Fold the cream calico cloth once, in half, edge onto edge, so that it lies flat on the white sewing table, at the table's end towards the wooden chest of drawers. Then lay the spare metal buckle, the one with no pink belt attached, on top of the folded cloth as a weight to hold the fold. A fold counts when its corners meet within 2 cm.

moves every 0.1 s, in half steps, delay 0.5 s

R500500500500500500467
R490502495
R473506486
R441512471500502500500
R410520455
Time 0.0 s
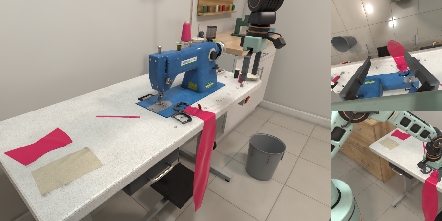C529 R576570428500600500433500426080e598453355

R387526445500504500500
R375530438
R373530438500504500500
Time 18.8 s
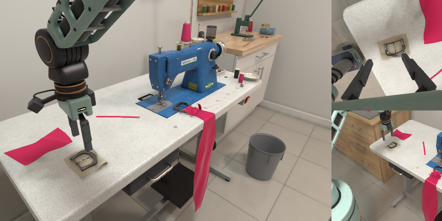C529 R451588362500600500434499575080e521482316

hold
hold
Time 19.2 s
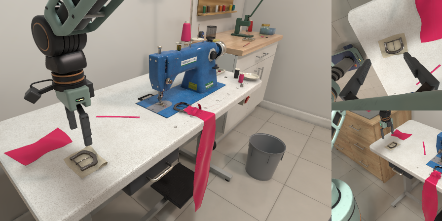C529 R451587362500600500434500575080e521481316

hold
hold
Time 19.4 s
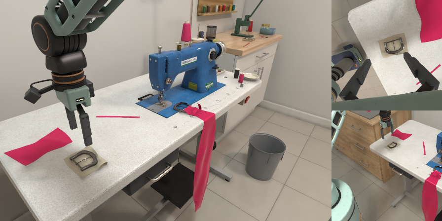C529 R451587362500600500434500575080e521481316

hold
hold
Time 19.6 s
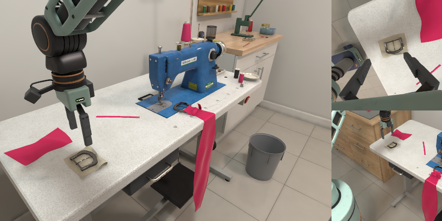C529 R451587362500600500434500575080e521482316

hold
hold
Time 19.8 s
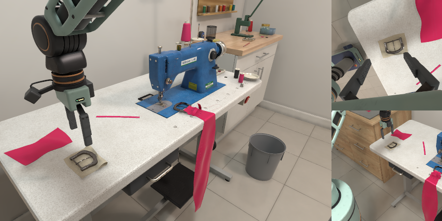C529 R451587362500600500434500575080e521482316

done
